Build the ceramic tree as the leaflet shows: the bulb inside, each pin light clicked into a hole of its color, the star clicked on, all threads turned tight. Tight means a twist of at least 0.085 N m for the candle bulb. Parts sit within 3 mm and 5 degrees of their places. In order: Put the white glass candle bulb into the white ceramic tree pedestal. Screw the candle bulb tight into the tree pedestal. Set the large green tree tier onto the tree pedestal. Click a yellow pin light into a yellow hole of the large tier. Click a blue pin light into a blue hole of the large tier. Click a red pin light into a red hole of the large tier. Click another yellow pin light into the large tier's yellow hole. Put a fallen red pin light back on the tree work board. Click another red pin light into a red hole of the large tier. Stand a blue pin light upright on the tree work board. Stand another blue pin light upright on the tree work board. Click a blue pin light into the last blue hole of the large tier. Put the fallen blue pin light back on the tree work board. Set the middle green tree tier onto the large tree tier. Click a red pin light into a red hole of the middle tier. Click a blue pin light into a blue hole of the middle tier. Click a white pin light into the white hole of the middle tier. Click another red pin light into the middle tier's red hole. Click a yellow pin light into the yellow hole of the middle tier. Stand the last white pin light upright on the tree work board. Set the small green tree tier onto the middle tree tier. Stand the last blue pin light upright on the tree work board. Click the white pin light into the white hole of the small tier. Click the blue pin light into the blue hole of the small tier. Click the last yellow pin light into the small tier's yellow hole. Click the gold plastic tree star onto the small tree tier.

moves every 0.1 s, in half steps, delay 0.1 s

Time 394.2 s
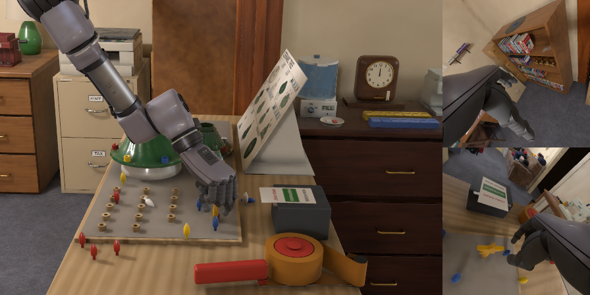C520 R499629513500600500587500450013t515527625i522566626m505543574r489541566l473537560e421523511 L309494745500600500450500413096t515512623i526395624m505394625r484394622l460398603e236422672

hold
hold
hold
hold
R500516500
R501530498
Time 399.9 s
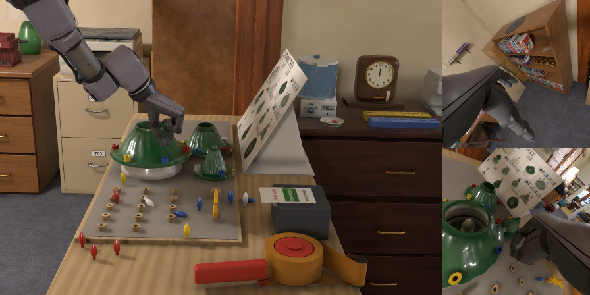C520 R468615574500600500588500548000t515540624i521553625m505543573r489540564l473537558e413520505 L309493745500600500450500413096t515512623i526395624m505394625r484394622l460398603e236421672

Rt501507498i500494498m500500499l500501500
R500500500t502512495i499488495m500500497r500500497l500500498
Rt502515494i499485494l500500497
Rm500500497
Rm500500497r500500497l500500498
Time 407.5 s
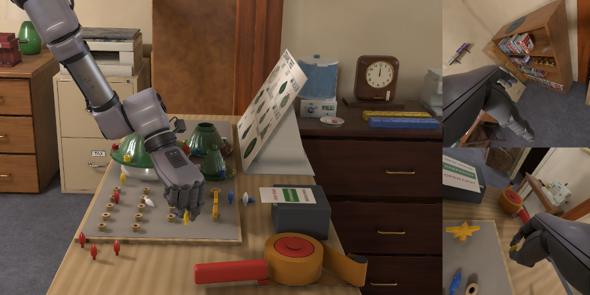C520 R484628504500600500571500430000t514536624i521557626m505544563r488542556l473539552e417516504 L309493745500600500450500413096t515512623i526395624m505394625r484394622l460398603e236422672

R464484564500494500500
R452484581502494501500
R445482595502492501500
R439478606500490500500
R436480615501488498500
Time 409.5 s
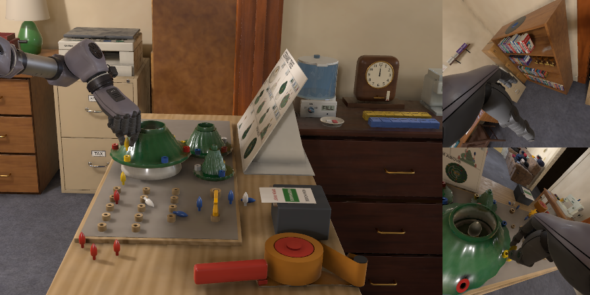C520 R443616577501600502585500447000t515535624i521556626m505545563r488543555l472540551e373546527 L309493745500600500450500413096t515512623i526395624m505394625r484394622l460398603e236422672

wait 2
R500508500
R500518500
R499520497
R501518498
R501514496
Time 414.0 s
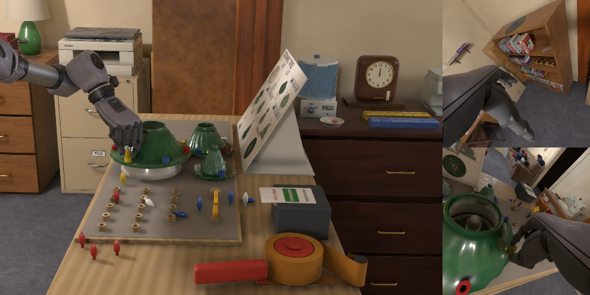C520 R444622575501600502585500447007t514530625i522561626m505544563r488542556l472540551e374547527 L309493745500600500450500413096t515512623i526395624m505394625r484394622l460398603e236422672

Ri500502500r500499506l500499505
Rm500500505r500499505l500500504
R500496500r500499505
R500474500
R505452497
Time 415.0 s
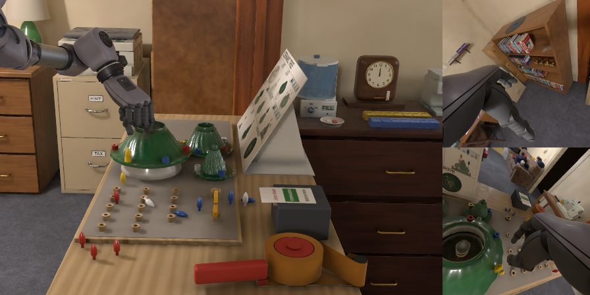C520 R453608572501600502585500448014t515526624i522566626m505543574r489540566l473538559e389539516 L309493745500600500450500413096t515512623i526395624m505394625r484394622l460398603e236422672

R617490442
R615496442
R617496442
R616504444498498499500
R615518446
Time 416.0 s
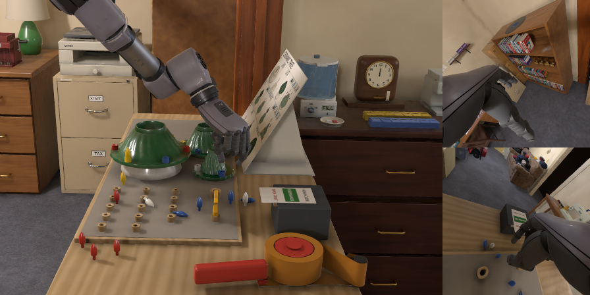C520 R507619545499600501586501450013t515526624i522566626m505543574r489540566l473538559e427527519 L309493745500600500450500413096t515512623i526395624m505394625r484394622l460398603e236421672

R497560503
R496534505498498499500
hold
hold
R498502499
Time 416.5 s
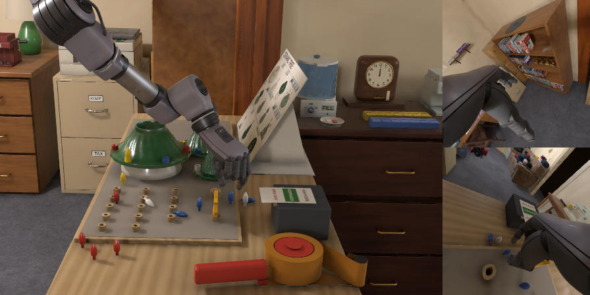C520 R507629545500600500587500450013t515526624i522566626m505543574r489540566l473538559e424535526 L309493745500600500450500413096t515512623i526395624m505394625r484394622l460398603e236421672

hold
hold
hold
hold
R500516500
R502530501
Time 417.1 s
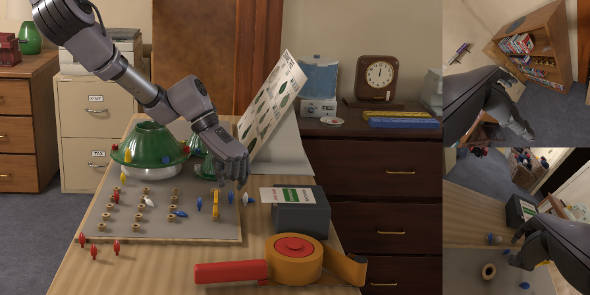C520 R507630545500600500587500451013t515526624i522566626m505543574r489540566l473538559e424536527 L309494745500600500450500413096t515512623i526395624m505394625r484394622l460398603e236421672

R501536503
R501526503
R499514502
hold
hold
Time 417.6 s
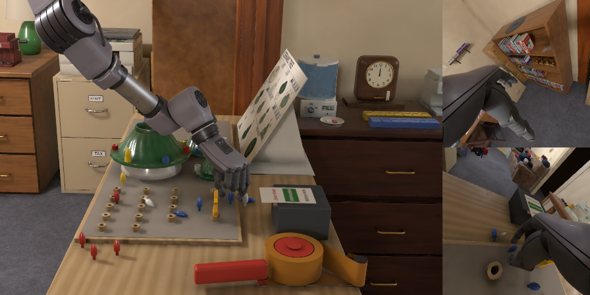C520 R507636546500600500587500451013t515526624i522566626m505543574r489540566l473538559e423541532 L309493745500600500450500413096t515512623i526395624m505394625r484394622l460398603e236422672

hold
Rt500502500i500498500
Rt500506500i499495500
hold
Rt500505500i499495500
Rt500505500i499495500
Rt500505500i499495500
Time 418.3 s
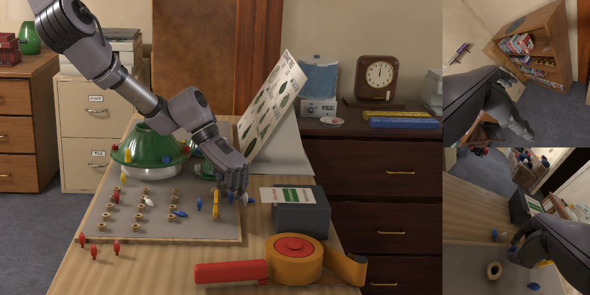C520 R507636546500600500587500451005t515532625i522561626m505543574r489540566l473538559e423541532 L309493745500600500450500413096t515512623i526395624m505394625r484394622l460398603e236422672

Rt500505500i499494500
Rt501502499i500497499
Rt501507498i499493497m500500499r500500499l500500499
Rt502511496i499489495m500500497r500500497l500500497
R500500500t502514496i499487495
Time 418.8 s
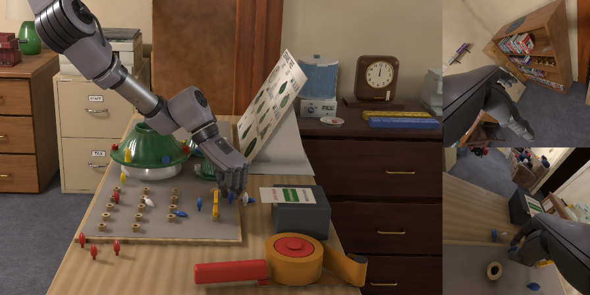C520 R507636545500600500587500451001t515534625i521557626m505543574r489540566l473538559e423541532 L309493745500600500450500413096t515512623i526395624m505394625r484394622l460398603e236422672

R503490499t502514495i499487495m500500497r500500497
R503476499m500500497r500500497l500500498
R503466499i499487495m500500497l500500498
R500462500t504513496m500500497r500500497l500500498
R499474502i499486494m500500497r500501497l500501498
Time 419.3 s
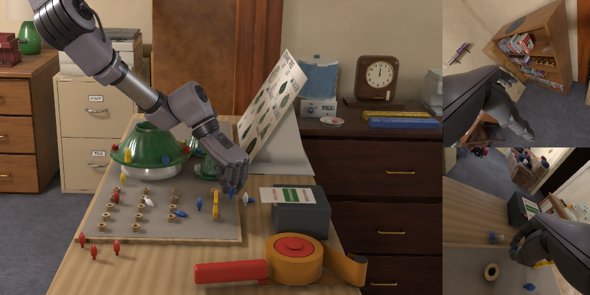C520 R507632545500600500587500451000t513537624i521557625m505543569r489540561l473538555e423538529 L309493745500600500450500413096t515512623i526395624m505394625r484394622l460398603e236422672

Rm500500497l500501498
Rm500500497r500501497l500501498
Rm500500497l500501498
R497498501500498500500
R485490514500488500500t505514496m500501499r500501499l500501499
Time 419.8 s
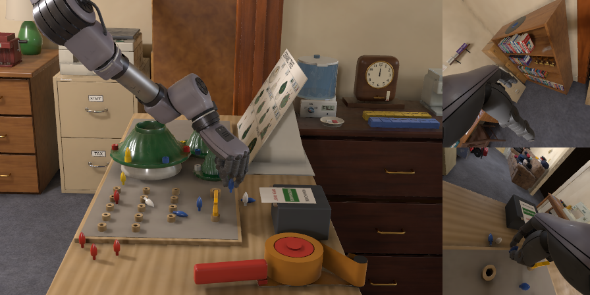C520 R507628546500600500587500451000t513536624i521556625m505544564r488542557l472539552e424535525 L309493745500600500450500413096t515512623i526395624m505394625r484394622l460398603e236422672

R468480527500476500500
R446474541500460500500
R430472550500448500500
R421474558500440500500
R421474564502436501500
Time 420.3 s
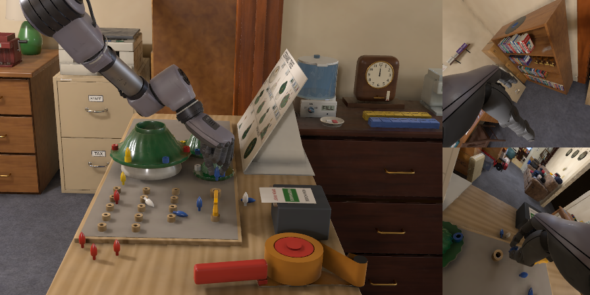C520 R497623553500600499597499475000t514536624i521556625m505544563r488542556l472540551e421529516 L309494745500600500450500413096t515512623i526395624m505394625r484394622l460398603e236422672

R417474569502434501500
R419474570501436503500
R424476563501440503500
R431478553502444501500
R447492539502460501500
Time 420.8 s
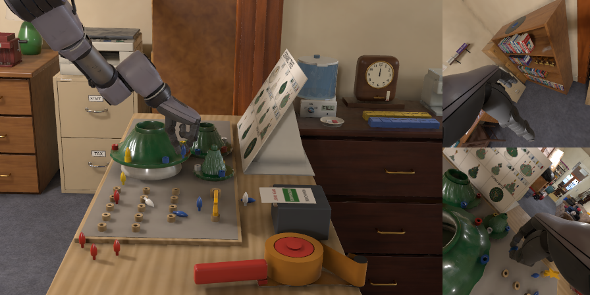C520 R476616570500600499595500531000t514536624i521556625m505544563r488542556l472540551e416521507 L309493745500600500450500413096t515512623i526395624m505394625r484394622l460398603e236422672

R462504531501472503500
R481506519501486503500t505512496i499488496m500501499
Rt504508498i499493498
Rt504506498i499494498m500500501
Rr500500501l500500501
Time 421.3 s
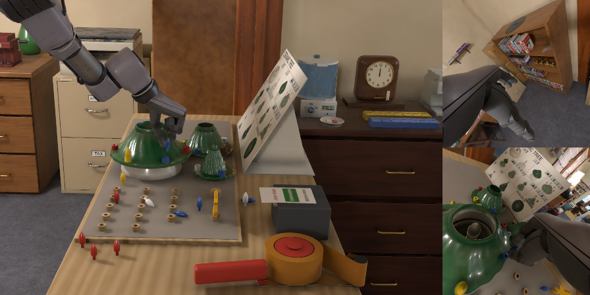C520 R468616577500600500586500551000t515536624i521557626m505545562r488542556l472540551e412522506 L309494745500600500450500413096t515512623i526395624m505394625r484394622l460398603e236421672

Rm500499502
Rl500499501
hold
hold
R497510497497500497500
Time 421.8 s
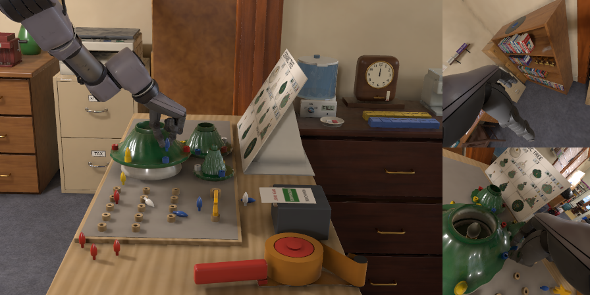C520 R468616577500600500586500550000t516535624i521557626m505544564r488543557l472539552e412522506 L309493745500600500450500413096t515512623i526395624m505394625r484394622l460398603e236422672

R493518496496500494500
R492522497
R499518497
R500514500498500499500t500507498m500500501r500500501
R500512500
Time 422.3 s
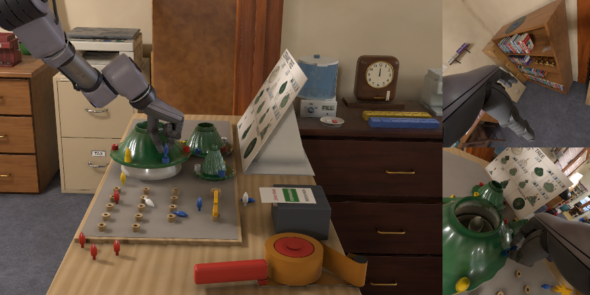C520 R467620576502600498586499550000t516535624i521557626m505544565r488543557l472539552e408527508 L309493745500600500450500413096t515512623i526395624m505394625r484394622l460398603e236422672

Ri500497499
Rt500504499i500496499m500500499
R500500500t499498501i500501501m500499509r500498508l500498507
Rt499500501i500499501
Rt499501501r500498507
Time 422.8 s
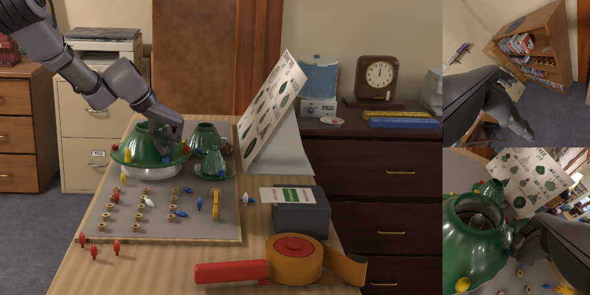C520 R467621576503600497586499550000t516540623i521552624m505544566r488542559l473539553e407528509 L309493745500600500450500413096t515512623i526395624m505394625r484394622l460398603e236422672

R500502500t500503501i500497501
R498504499
R497504501t501506498i500494498m500500499r500500499
R497504501t501512495i499488495m500500497r500500497l500500498
R499504502t502515494i499484493
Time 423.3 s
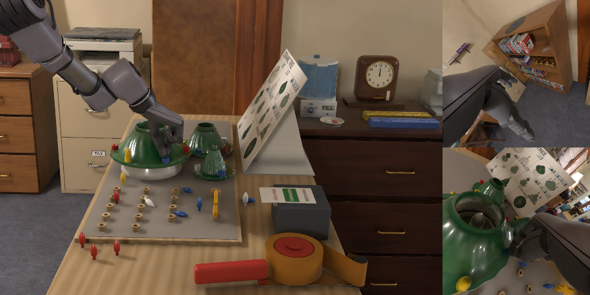C520 R467622576502600497586499550000t515541625i521551625m505543574r489540566l473537559e406529509 L309493745500600500450500413096t515512623i526395624m505394625r484394622l460398603e236422672

R500504500m500500497r500500497l500500497
R500506500m500500497r500500497
R501506498m500500497r500500497l500500498
R500506500m500500497r500500497l500500498
Rm500500497r500501497l500500498
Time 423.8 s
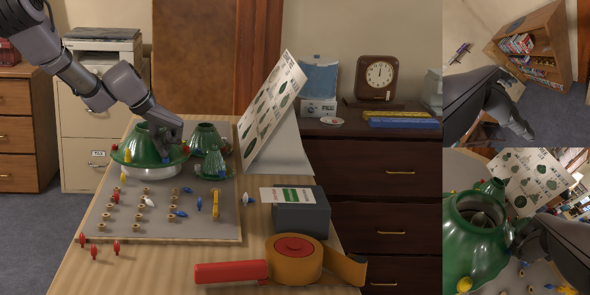C520 R467623576503600497586499550000t513542624i521549625m505543569r489540561l473537556e405530510 L309493745500600500450500413096t515512623i526395624m505394625r484394622l460398603e236421672

R498506499m500500497l500501498
Rm500500497r500501498l500501498
Rm500500497r500501498l500501498
Rm500501498l500501498
Rm500501498r500501499
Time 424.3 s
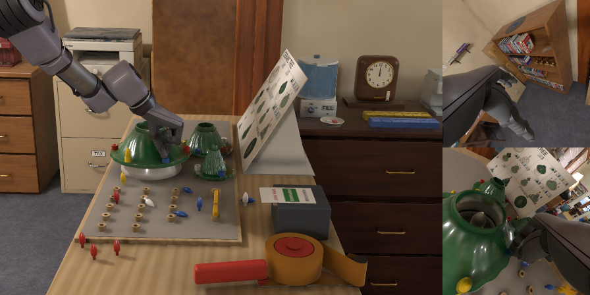C520 R467623576503600497586499551000t513542624i520548625m505543564r488542557l473538552e405530510 L309494745500600500450500413096t515512623i526395624m505394625r484394622l460398603e236422672

R500500494500506500500t503512495i499490495m500501500
R504486487500516500500t503502498i500500499m500500504r500499503l500499503
R512478477500532500500t502490500i501512501m500498508r500498508l500499505
R520486467500548500500t502485501i502517501m500499508r500498508
R522500461502560501500m500500507l500499505
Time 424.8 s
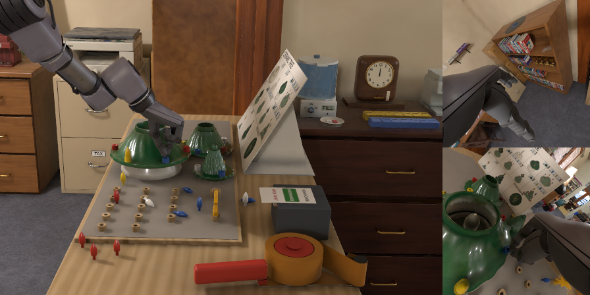C520 R469620573502600497593499536000t515538623i521554625m505543569r489540561l473538555e407528508 L309494745500600500450500413096t515512623i526395624m505394625r484394622l460398603e236422672

R522506459502564501500r500500503
R522508461500562500500l500500503
R522510461500562500500
R522512461500564500500
R525512458500566500500
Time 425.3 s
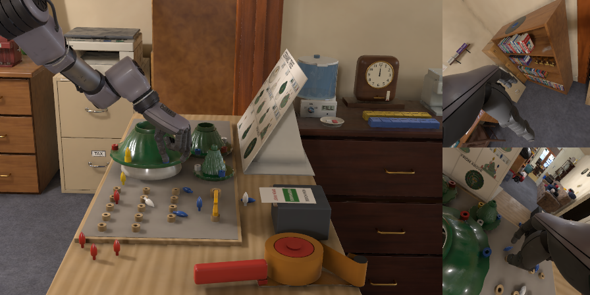C520 R474622563500600498599500487013t515527624i522566626m505544574r489540566l473538559e407531511 L309493745500600500450500413096t515512623i526395624m505394625r484394622l460398603e236422672

R523512457498564499500
R525508458498564499500
R523508457500564500500
R522506459500562500500
R522508459500562500500
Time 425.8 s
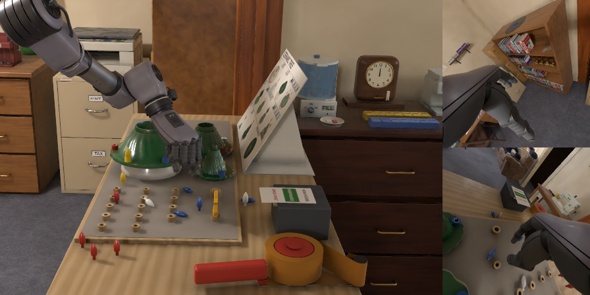C520 R480624552500600499575500434013t515527624i522566626m505544574r489540566l473538560e412535517 L309493745500600500450500413096t515512623i526395624m505394625r484394622l460398603e236422672

R524508462500562500500
R524508460500562500500
R522508459500564500500
R522510461498560499500
R518514464498552499500
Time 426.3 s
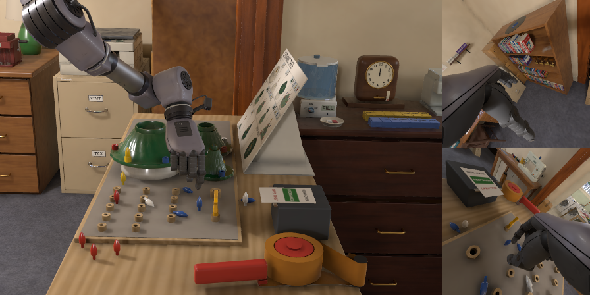C520 R486627541500600501528501404013t515527624i522566626m505544574r489540566l473538560e421536524 L309493745500600500450500413096t515512623i526395624m505394625r484394622l460398603e236422672

R513514473500538500500
hold
hold
R498500499498500499500
hold
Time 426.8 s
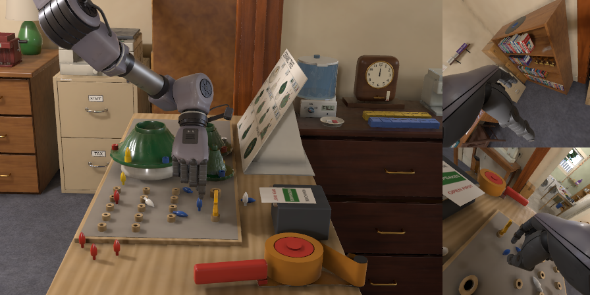C520 R489629536500600500500500400013t515527624i522566626m505544574r489540566l473538560e425538530 L309493745500600500450500413096t515512623i526395624m505394625r484394622l460398603e236422672

hold
hold
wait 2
R502516501
R502532501
R501536503
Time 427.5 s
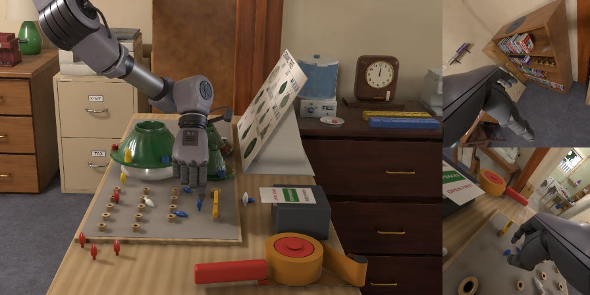C520 R489631536500600500500500400013t515527624i522566626m505544574r489540566l473538560e425539531 L309494745500600500450500413096t515512623i526395624m505394625r484394622l460398603e236421672

R500526500
R502516501
R500506500500500500500
hold
hold
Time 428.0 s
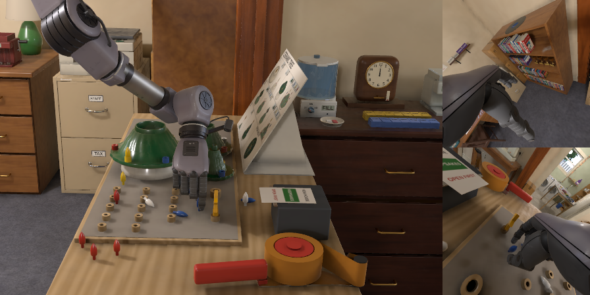C520 R489636536500600500500500400013t515527624i522566626m505544574r489540566l473538560e424543537 L309493745500600500450500413096t515512623i526395624m505394625r484394622l460398603e236421672

hold
hold
hold
R498500499
R496500501
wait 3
Rt500505500i500496500
Rt500506500i499494500
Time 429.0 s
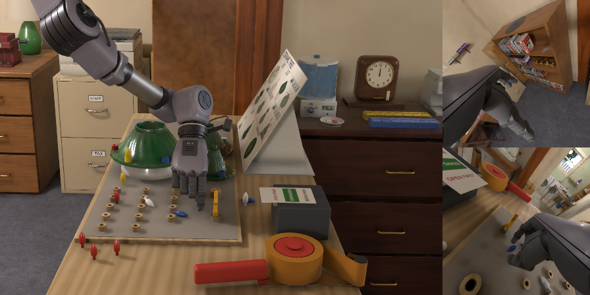C520 R488636536500600500500500400013t515527624i522566626m505544574r489540566l473538560e424542537 L309493745500600500450500413096t515512623i526395624m505394625r484394622l460398603e236422672

Rt500506500
Rt500505500i499494500
Rt500505500i499494500
Rt500505500i499494500
Rt500502499i499496499
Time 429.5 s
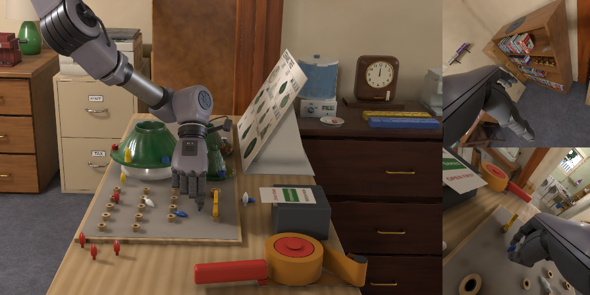C520 R488636536500600500500500400002t515534625i521559626m505544574r489540566l473538560e424542537 L309493745500600500450500413096t515512623i526395624m505394625r484394622l460398603e236422672

Rt501507497i499491496m500500499r500500499l500500499
Rt502513495i499486494m500500497r500500497l500500497
Rt502515495i499486494
R500494500t503515495m500500497r500500497
R500482500m500500497r500500497l500500498
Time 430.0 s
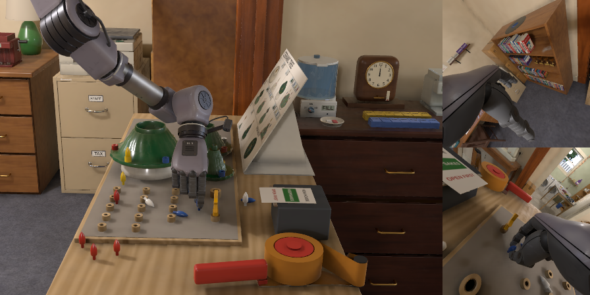C520 R488636536500600500500500400000t514535624i521556626m505544571r489540563l473538557e424542536 L309493745500600500450500413096t515512623i526395624m505394625r484394622l460398603e236422672

R501468498m500500497l500500498
R501460498i499486494m500500497r500500497l500500498
R500466500m500500497r500501497l500500498
hold
Rm500500497r500501497l500501498
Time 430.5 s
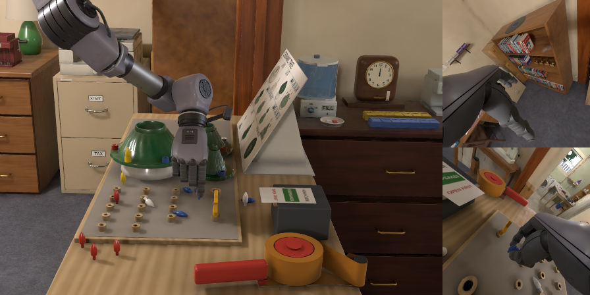C520 R489628536501600500500500400000t514536624i521556625m505544567r489540559l473538555e425537530 L309494745500600500450500413096t515512623i526395624m505394625r484394622l460398603e236422672

hold
R500500500
R495494509500490500500m500501498r500501499l500501498
R486484523500474500500
R480480535500458500500
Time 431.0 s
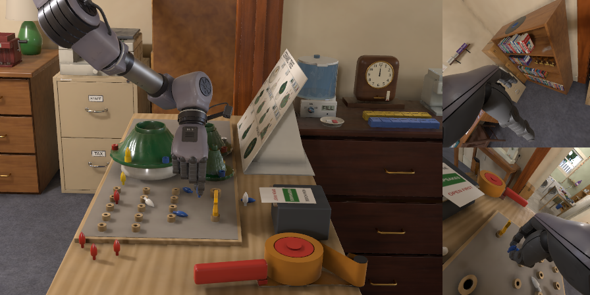C520 R488627537500600500503500400000t514536624i521556625m505544564r488542556l473539552e425537529 L309493745500600500450500413096t515512623i526395624m505394625r484394622l460398603e236422672

R477482543500448500500
R475486549500442500500
R474484550500442500500
R474484552500440500500
R474484550501440498500
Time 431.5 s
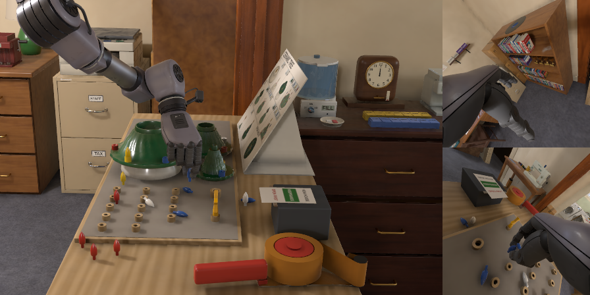C520 R481622549500600499552499414000t514536624i521556625m505545563r488542556l472539551e415535520 L309493745500600500450500413096t515512623i526395624m505394625r484394622l460398603e236422672

R473486550501442498500t505514495r500501500l500501500
R474486550501440498500
R476486551502440501500
R474484550502440501500
R474484550501442498500
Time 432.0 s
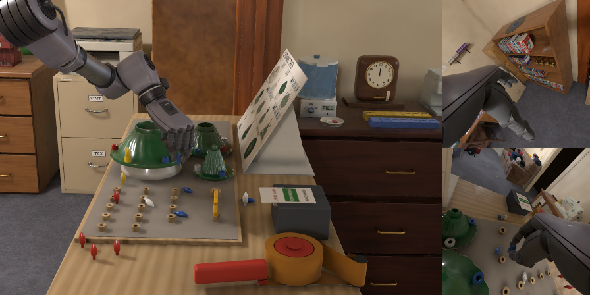C520 R476619561501600500586499449000t514536624i521557626m505545563r488543556l472540551e408535515 L309493745500600500450500413096t515512623i526395624m505394625r484394622l460398603e236422672

R472484552501442498500
R474490546502446501500
R482500536502458501500
R487506525502472501500
hold
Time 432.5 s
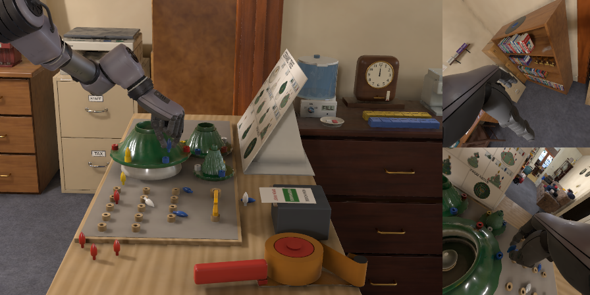C520 R469616573502600500600498494000t515536624i521557626m505545563r488543556l472540551e403533512 L309494745500600500450500413096t515512623i526395624m505394625r484394622l460398603e236421672

hold
hold
hold
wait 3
R498510499
R496518501
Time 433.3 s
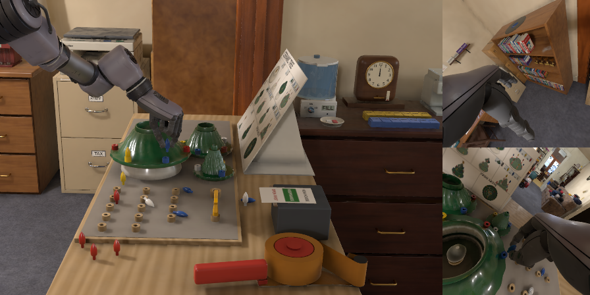C520 R468616575501600501600499499000t515536624i521557626m505545563r488543556l472540551e403533512 L309493745500600500450500413096t515512623i526395624m505394625r484394622l460398603e236422672

R496522501
R497518501
R500514500
R500510500
hold
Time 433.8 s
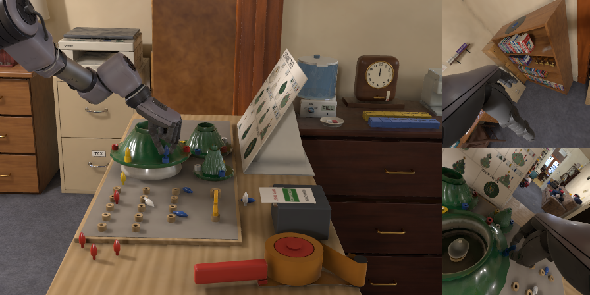C520 R468621575501600501600499499000t515536624i521557625m505545563r488543556l472540551e400536514 L309493745500600500450500413096t515512623i526395624m505394625r484394622l460398603e236422672

hold
R500502500
hold
hold
R500504500
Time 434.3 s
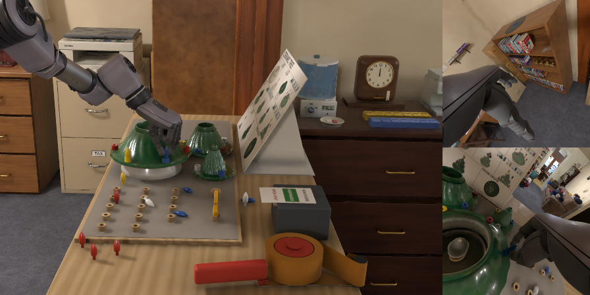C520 R468621575501600501600499499000t515536624i521556625m505545563r488543556l472540551e400536515 L309494745500600500450500413096t515512623i526395624m505394625r484394622l460398603e236422672

R498506499
R497506501
R497506501
R498508499
R498508499
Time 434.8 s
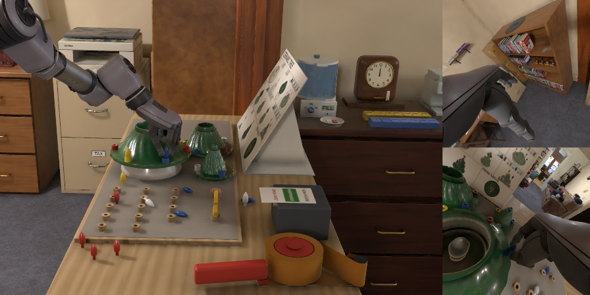C520 R468622575502600501600498499000t515536624i521556625m505545563r488543556l472540551e399537515 L309494745500600500450500413096t515512623i526395624m505394625r484394622l460398603e236422672

R498510499
hold
R498508499
R498508499
R498508499
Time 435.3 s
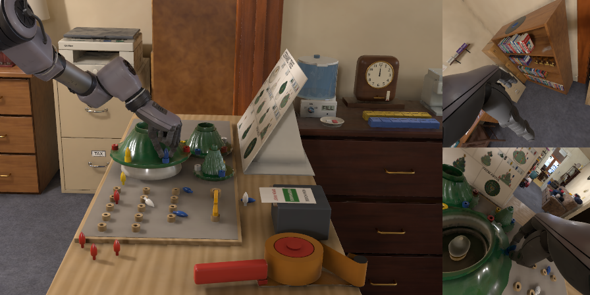C520 R468623575502600501600498499000t514536624i521556625m505545563r488543556l472540551e399538516 L309494745500600500450500413096t515512623i526395624m505394625r484394622l460398603e236422672

R498508499500500500500
hold
hold
R498502499
R498498499
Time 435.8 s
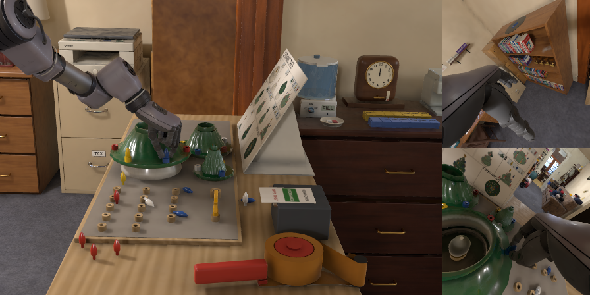C520 R468623575502600501600498500000t514536624i521556625m505545563r488543556l472540551e399538516 L309494745500600500450500413096t515512623i526395624m505394625r484394622l460398603e236422672

R500498500
R502498501
hold
hold
hold
